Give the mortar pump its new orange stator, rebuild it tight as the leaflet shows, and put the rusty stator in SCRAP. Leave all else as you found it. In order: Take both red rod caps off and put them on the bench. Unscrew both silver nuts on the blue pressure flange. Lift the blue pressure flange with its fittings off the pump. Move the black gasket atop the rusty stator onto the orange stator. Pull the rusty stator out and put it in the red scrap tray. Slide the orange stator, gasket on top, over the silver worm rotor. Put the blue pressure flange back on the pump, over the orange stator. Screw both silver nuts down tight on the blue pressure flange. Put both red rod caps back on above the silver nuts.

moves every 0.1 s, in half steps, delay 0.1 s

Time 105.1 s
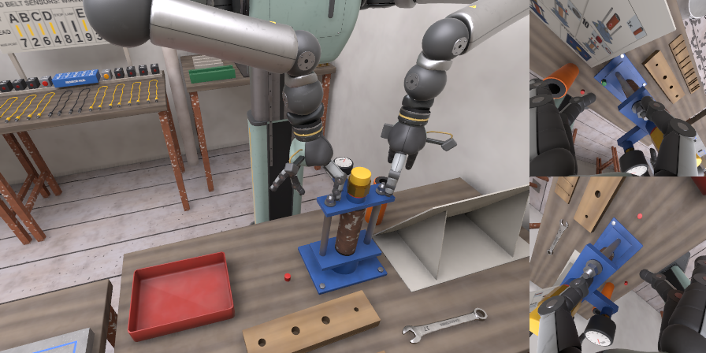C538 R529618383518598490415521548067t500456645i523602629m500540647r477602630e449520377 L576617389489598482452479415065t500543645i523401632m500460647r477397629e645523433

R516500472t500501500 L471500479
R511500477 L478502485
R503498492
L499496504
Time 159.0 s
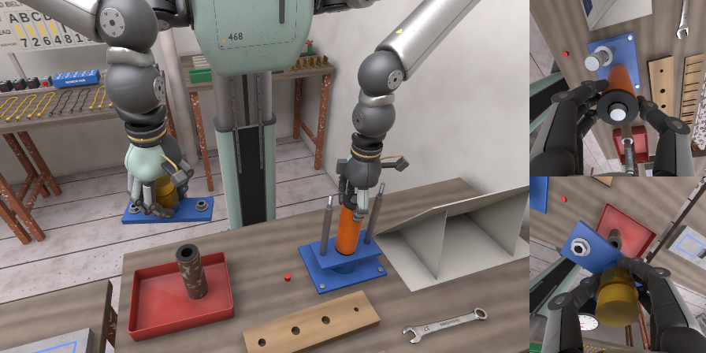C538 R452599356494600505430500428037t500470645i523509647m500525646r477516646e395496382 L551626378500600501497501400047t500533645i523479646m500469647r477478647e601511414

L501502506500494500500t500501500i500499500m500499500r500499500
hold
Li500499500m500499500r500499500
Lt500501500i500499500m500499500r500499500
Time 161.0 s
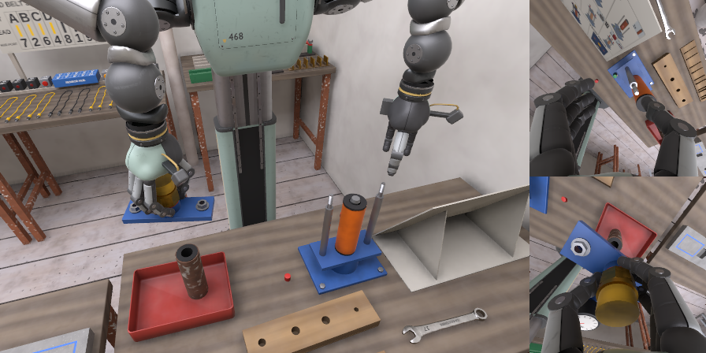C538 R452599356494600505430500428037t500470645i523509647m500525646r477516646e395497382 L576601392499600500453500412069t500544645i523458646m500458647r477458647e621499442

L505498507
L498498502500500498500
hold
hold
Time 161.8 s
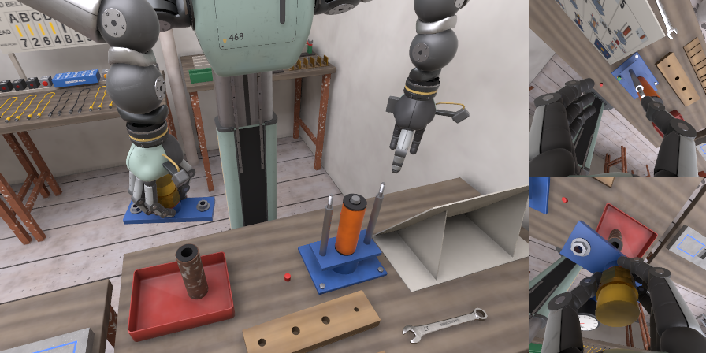C538 R454600357495600505430500429037t500470645i523509647m500525646r477516646e399496383 L579600392501600500451501413069t500544645i523458646m500458647r477458647e626499444

B500550498
B499552497
B499549497
B500539498
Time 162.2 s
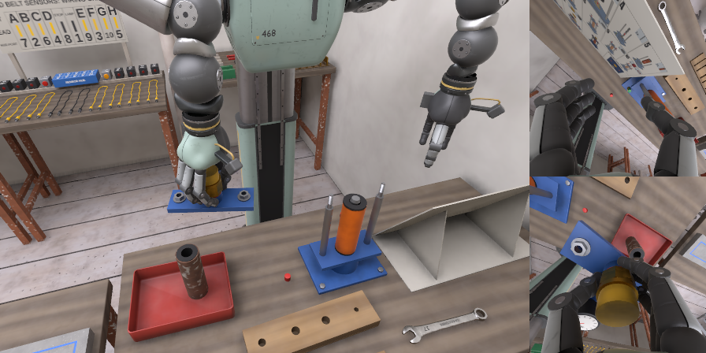C538 R475599363494600505430499429037t500470645i523509647m500525646r477516646e415496388 L600601398500600500451500413069t500544645i523458646m500458647r477458647e642499448

B500524498
hold
hold
hold
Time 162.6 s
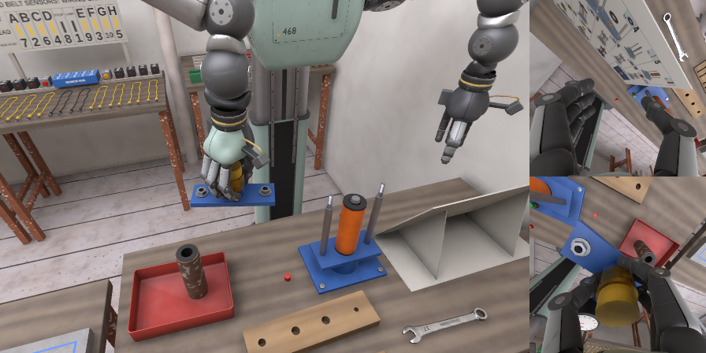C538 R482599366494600505429499429037t500470645i523509647m500525646r477516646e425497392 L607601399500600500450500413069t500544645i523458646m500458647r477458647e652499449

hold
hold
hold
hold
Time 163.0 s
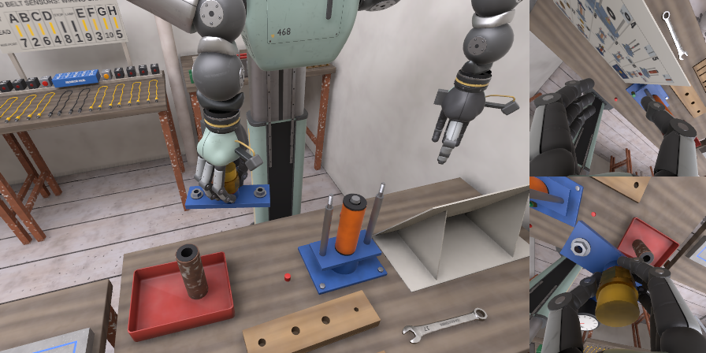C538 R482599366494600505429500429037t500470645i523509647m500525646r477516646e425496392 L606601399500600500450500413069t500544645i523458646m500458647r477458647e652499450

hold
hold
hold
R513488508502498500500
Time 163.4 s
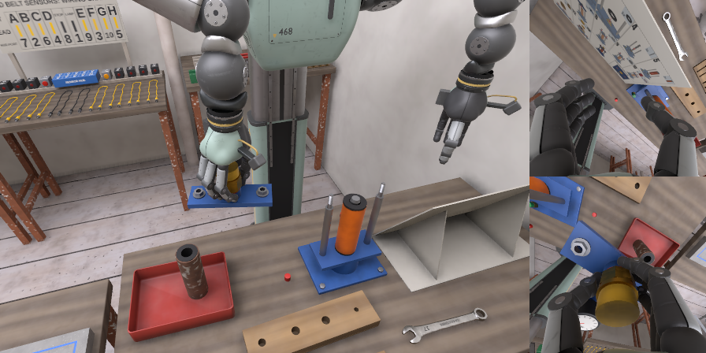C538 R481599365494600505429500429037t500470645i523509647m500525646r477516646e425496392 L606600399500600500450500413069t500544645i523458646m500458647r477458647e652499450

R532488513500496500500
R552488520500492500500
R563488524500490500500
R575488527502490500500
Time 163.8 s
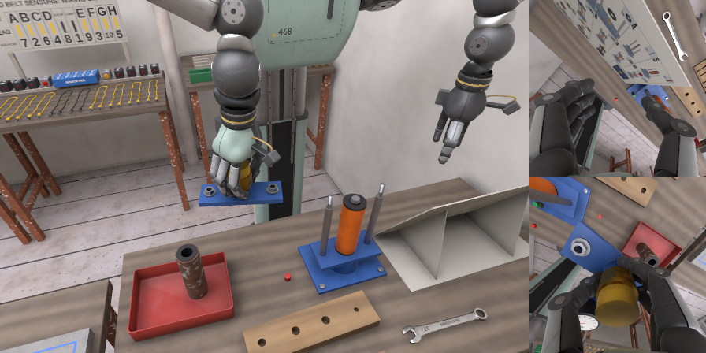C538 R489599368494600505432499426037t500470645i523509647m500525646r477516646e429496390 L606601399500600500450500413069t500544645i523458646m500458647r477458647e652499450

R587488529502488500500
R592490532500486500500e589490475
R594490532500486500500e592490479
R596490535500486500500e593494484
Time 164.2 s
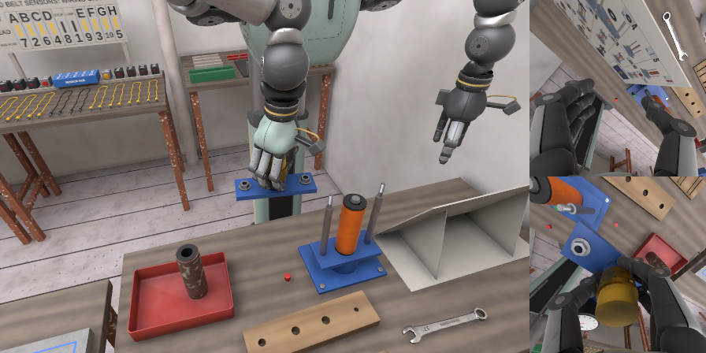C538 R510600374493600504441499419037t500470645i523509647m500525646r477516646e449494383 L606601399500600500450500413069t500544645i523458646m500458647r477458647e652499450

R594488534500488498500e593496490
R594490534502488498500e594500494
R594492532502488498500e595502498
R587494529500492500500e589506501
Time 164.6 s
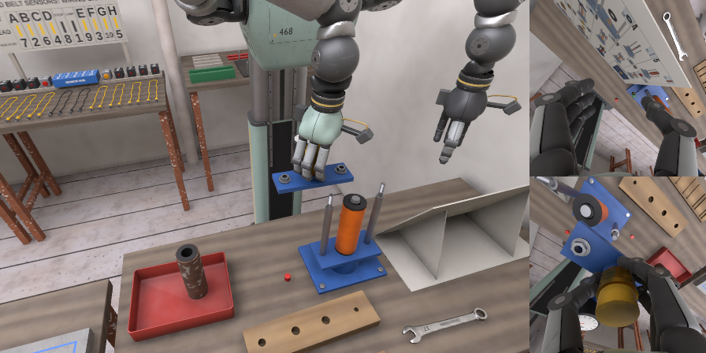C538 R531600381493600503449499414037t500470645i523509647m500525646r477516646e470494381 L606601399500600500450500413069t500544645i523458646m500458647r477458647e652499450

R573494525500496500500e576506505
R558494521e562506507
R544494517502498498500e547504507
R531494511e536504505
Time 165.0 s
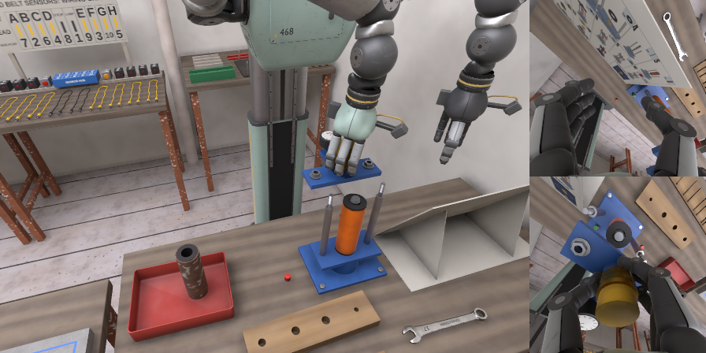C538 R545601385493600502450498413037t500470645i523509647m500525646r477516646e481495382 L607601399500600500450500413069t500544645i523458646m500458647r477458647e652499450

R519492507e526504504
R507490505e514500504
hold
R497488504500500500500
